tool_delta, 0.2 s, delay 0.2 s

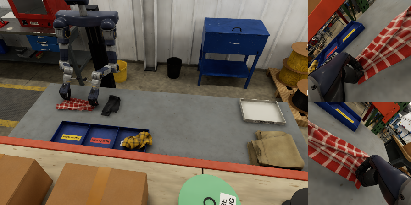R -746 1169 1256, -1 100 -4, -29 -4 -96, 0, tips 16 45 121, 22 55 125, 5 53 123, -13 50 122, -28 52 110. L -519 1168 1188, -1 100 -2, 28 3 96, 0, tips 17 -43 123, 21 -56 125, 5 -55 125, -13 -50 122, -28 -52 109. Base. Camera 1183, -1 70 71, 100 2 0

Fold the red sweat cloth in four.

R500502496501499500500t505532481i498477489m500491496r500500500l500498499 L499500497498500500500t504465479i499523489m500511495r500500500l500500500 B500500500
